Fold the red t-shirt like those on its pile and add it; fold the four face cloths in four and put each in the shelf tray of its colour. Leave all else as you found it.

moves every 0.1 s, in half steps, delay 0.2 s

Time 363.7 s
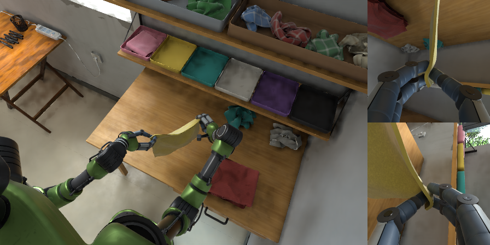C560 R525737390454534582492407535000t500494646i512506648m488505647e504733283 L471736363573557537454500589000t500507646i512494647m488495648e368742292

R497498499
hold
R496498500
hold
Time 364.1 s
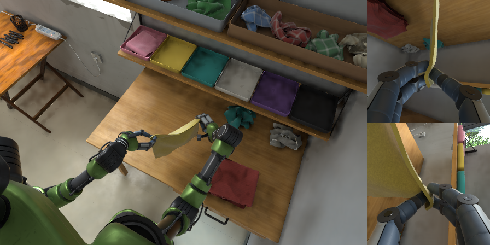C560 R525737390454534582492407535000t500494646i512506648m488505647e504733283 L471736363573557537454500589000t500507646i512494647m488495648e368742292

hold
hold
hold
hold
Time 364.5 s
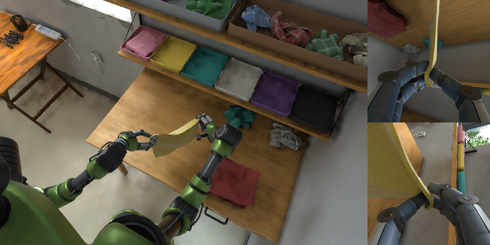C560 R525737390454534582492407535000t500494646i512506648m488505647e504733284 L471736363573557537454500589000t500507646i512494647m488495648e368742292

hold
R499498498
hold
hold
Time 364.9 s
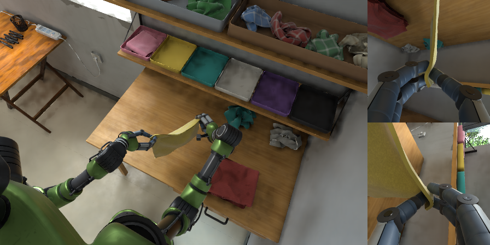C560 R525737390454534582492407535000t500494646i512506648m488505647e504733284 L471736363573557537454500589000t500507646i512494647m488495648e368742292

R498506501499498498500 L496508500
R497516503 L493518503499500503500
R495532510497498497500 L488532509
R494542513497500497500 L486542514498498505500
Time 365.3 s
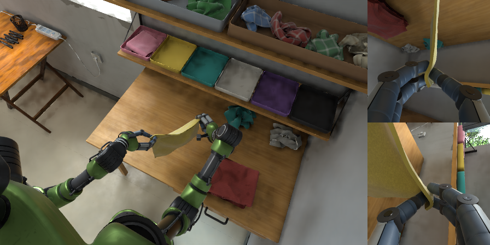C560 R525737390454535582492407535000t500494646i512506648m488505647e504733284 L471737363573557537454500589000t500507646i512494647m488495648e368742292

R492548518494500496500 L485548517498498505500
R490550519494500496500 L483548517498498505500
R490548523494500496500 L482546520498500505500
R488546524494500496500 L481544522498500505500
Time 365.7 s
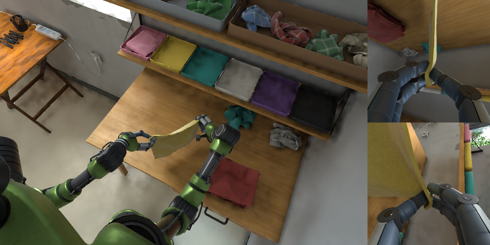C560 R524743392454537581490407537000t500494646i512506648m488505647e503733284 L469743365571559537454500589000t500507646i512494647m488495648e366741291

R487544527494500496500 L480544525
R486542529 L479542528499500503500
R484540532495500498500 L478542532499500503500
R483538532495500498500 L479538534
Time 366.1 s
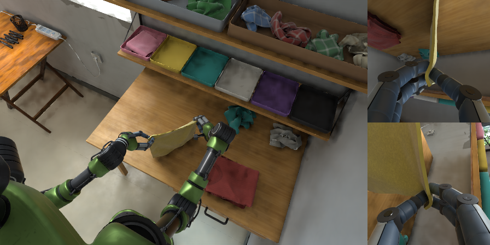C560 R522752396454541579488409540000t500494646i512506648m488505647e502732286 L466751369570562536454500589000t500507646i512494647m488495648e365741289

R479536534495500498500 L481538535499500503500
R480534536496500495500 L480538536
R480534536496500495500 L481536535499498503500
R478534537 L479536534500500504500
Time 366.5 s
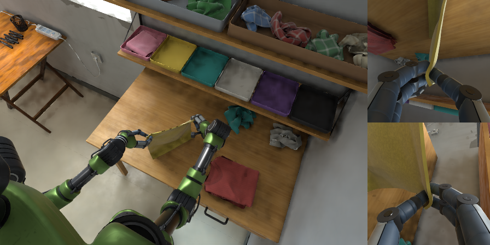C560 R519759402455544578487410542000t500494646i512506648m488505647e502730290 L463758375569563535454500589000t500507646i512494647m488495648e366741287

R480534536495500498500 L481534533499500503500
R480534536 L479536534499502503500
R481534535495500498500 L480536536496502501500
R480534536 L478534537496504500500
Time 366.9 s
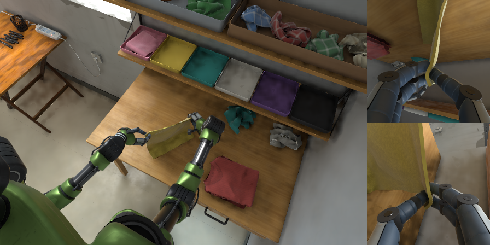C560 R516765409455546577485412544000t500494646i512506648m488505647e502727295 L460765381568564535454500589000t500507646i512494647m488495648e369741286

R480532536497500497500 L478534537496504500500
R480534536497500497500 L478536537
R480532536497500497500 L478534538496504501500
R480534536495500498500 L478534538496504501500
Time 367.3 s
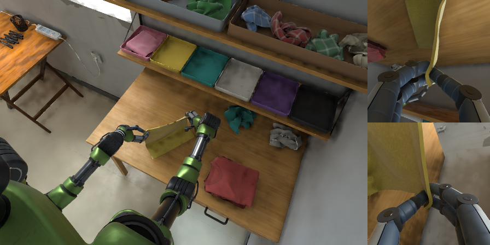C560 R513772415455548575484413547000t500494646i512506648m488505647e502723301 L457771388569565532456503590000t500507646i512494647m488495648e372742287

R480532538 L478532538496504501500
R480530536497500497500 L478532537496504501500
R482526531497500497500 L481526533
R487518522 L483520524498502501500
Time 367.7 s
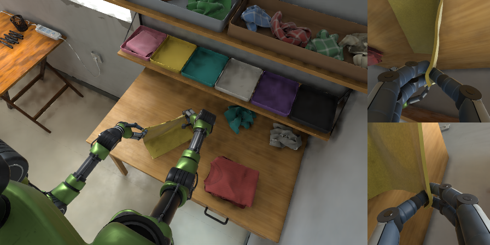C560 R509778422456551574483414549000t500494646i512506648m488505647e502717309 L453777394569566529458505591000t500507646i512494647m488495648e375742289

R492508512 L491510514
R497502503 L495504504
hold
hold
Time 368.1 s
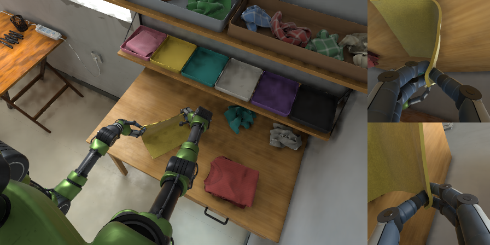C560 R507782427456552573482415550000t500494646i512506648m488505647e502710316 L450781400569567526460506591000t500507646i512494647m488495648e378743292

hold
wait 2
R500498496501500497500 L502502493505502502500
R501500491502502495500 L506504487508504505500
R503506486503502490500 L513508478516506509500
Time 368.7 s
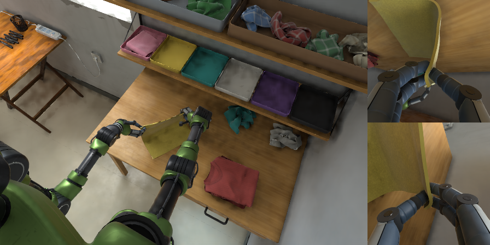C560 R507782427456552573482415550000t500494646i512506648m488505647e502709317 L450782400569567527460506591000t500507646i512494647m488495648e378743292

R506510483506502489500 L515510473522508513500
R508512482508502486500 L518514469525510516500
R507514480508502486500 L518518469526510518500
R507516480508504486500 L519520471526510518500
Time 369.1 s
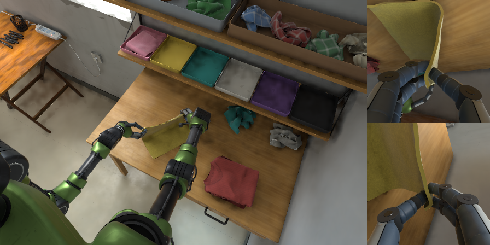C560 R507783425459553574479415549000t500494646i512506648m488505647e501713313 L452783397567568530462497592000t500507646i512494647m488495648e376742290

R507518480508504486500 L519520471526510518500
R507520480508504486500 L519520471527510515500
R510518481508502486500 L516520470527510515500
R510520481505502490500 L517522472526512518500
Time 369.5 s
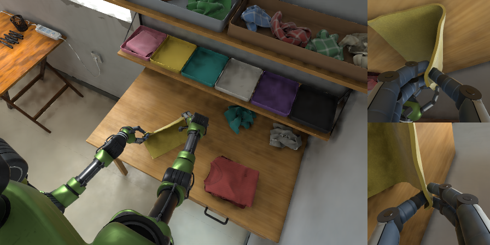C560 R509786422465553577473415546000t500494646i512506648m488505647e498720307 L455786393561570537469479593000t500507646i512494647m488495648e373742288

R510520481503504492500 L516522475523512521500
R509524479500506496500 L515526477521512522500
R509528479497508499500 L513526478521510522500
R511528479496508501500 L511530479521510522500
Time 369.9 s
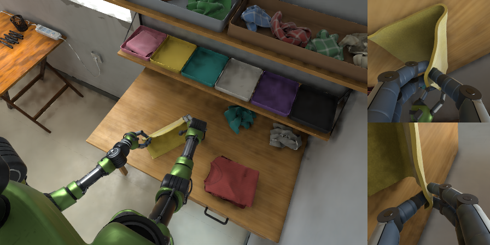C560 R511790420469553579468416543000t500494646i512506648m488505647e497723303 L458790388557570543478462590000t500507646i512494647m488495648e370742288

R511532479495508504500 L511530479521510522500
R510534477495508504500 L511530479520510524500
R511534479494508502500 L511530479520510524500
R511532479494508502500 L513530478520510524500
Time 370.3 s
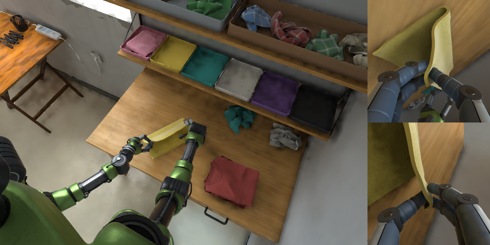C560 R513795416473554580470417546000t500494646i512506648m488505647e497725301 L460795385550571549489449585000t500507646i512494647m488495648e370742289

R513532478493506503500 L513530478519510523500
R514528475493504503500 L514530475521510522500
R513528473491502504500 L514528475521510522500
R515526473491500504500 L515528473522510524500
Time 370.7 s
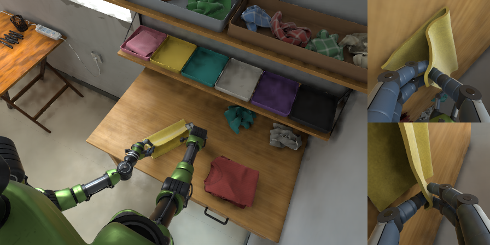C560 R515801413475556579473418550000t500494646i512506648m488505647e498725301 L462801382543572555502439579000t500507646i512494647m488495648e371742291

R515524473490498506500 L515524473520508524500
R515518477491498505500 L513522473519506521500
R511512483493498503500 L511516479514504514500
R506506489 L507510484507504508500
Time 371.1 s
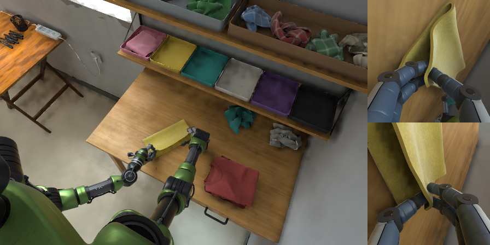C560 R517806409474560576476420555000t500494646i512506648m488505647e500724301 L465806378536570562515430570000t500507646i512494647m488495648e372742294

hold
R500500496 L499500496
hold
hold
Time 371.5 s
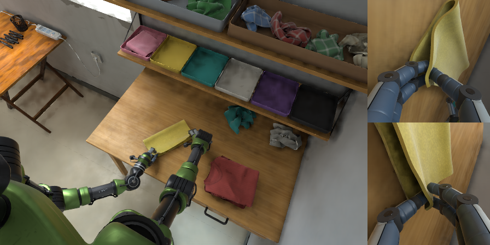C560 R519808407473562574476421557000t500494646i512506648m488505647e501723302 L466808375533568565521427565000t500507646i512494647m488495648e374743296

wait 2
Rt500518491 Lm500515493
Rt500510494i500492495m500493496 Lt500490494i500506496m500508495
Rt500496498i500504498m500506499 Lt500503498i500495499m500495498
Rt500486499i500513499m500514499 Lt500512499i500487500m500486499
Rt500485500i500514500m500515500 Lt500514500i500486500m500485499
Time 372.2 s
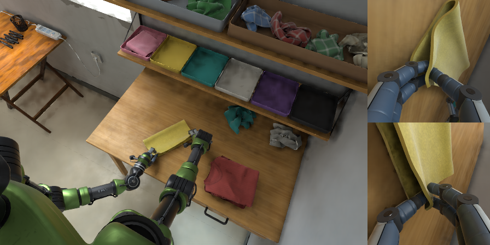C560 R519808406473562574476422557000t500493646i512506647m488505647e501723302 L466808375533568565521427565000t500508646i512493646m488495647e374743295

hold
Rt500496500i500505500m500505500 Li500496500m500495500
Lt500501500
hold
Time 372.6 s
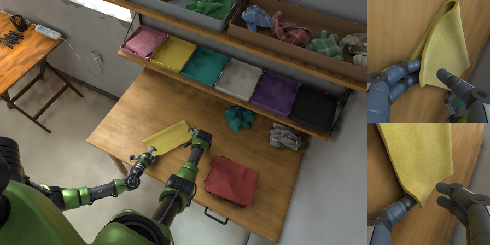C560 R519808407473562574476422557023t500479645i512520647m488520646e501723302 L466808375533568565521427565024t500521645i512480646m488480646e374743295

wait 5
R500496494 L498498494
R501494487 L494496490
R505492479 L491494482
R507488474 L487490477
R509484473 L487486473
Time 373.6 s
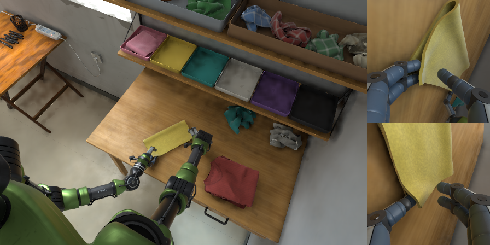C560 R519808405473562573476422557024t500479645i512520647m488520646e501724301 L465808374533568565521428566024t500522645i512480646m488480646e373742295

R509482473 L485482473
R507480474 L488480475
R506478476 L488478479
R505480481 L491480482
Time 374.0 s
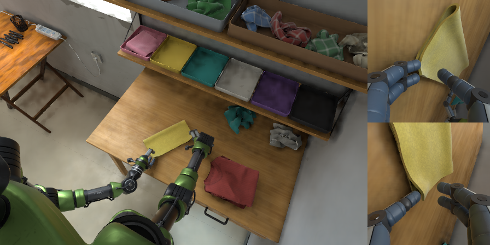C560 R521805401473562574476422557024t500479645i512520647m488520646e500728296 L463805370533568565521427565024t500522645i512480646m488480646e369742294

R505480485 L492480486500498500500
R503482490499496496500 L491474493497496497500
R500478494497492493500 L485462499493492492500
R498472494494486485500 L474440506485488484500
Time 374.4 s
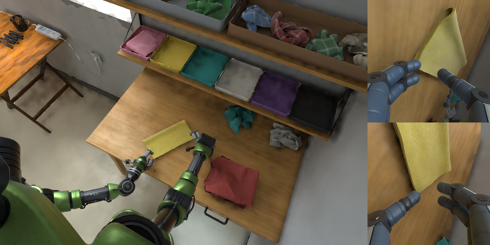C560 R522802398473562574476422557024t500479645i512520647m488520646e499730291 L462802367533569565521428566024t500522645i512480646m488480646e366741293

R495464491491482482500 L468426510479482478500
R494458490489480476500 L459424511475478473500
R493456488488478475500 L458434514474474471500
R491460487488478475500 L455448515476472471500
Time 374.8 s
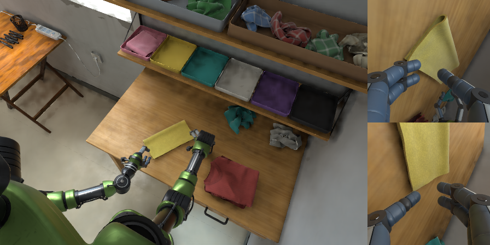C560 R521798397472567569465426558024t500479645i512520647m488520646e498731290 L458792369534571561509433573024t500521645i512480646m488480646e361740291

R491462487488476475500 L455458515477470473500
R488468485490476474500 L453466516478468472500
R486472486491474476500 L451470517479468474500
R481476484491474476500 L449474518479468474500
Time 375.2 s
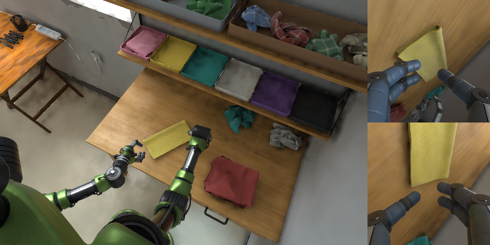C560 R520791395475576560447437557024t500479645i512520647m488520646e495732290 L450784371537574556486445582024t500521645i512480646m488480646e356739286

R475478486491472478500 L450476519479468474500
R466480485491472478500 L450480519478468472500
R462482485492472479500 L451480519478468472500
R456482485491472478500 L451482517478468472500
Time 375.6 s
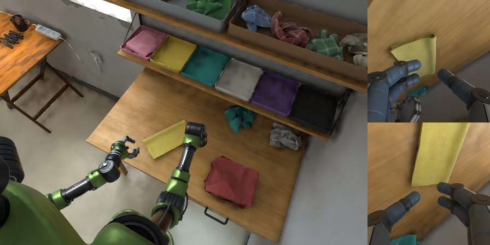C560 R517787392477582552430449550024t500479645i512520647m488520646e493733289 L442779375539575554463460583024t500521645i512480646m488480646e355738282

R453482488491472478500 L451482517479468474500
R446484489491470478500 L450484519479466474500
R444486489492470479500 L451484519479466474500
R444488487492472479500 L451486519478468472500
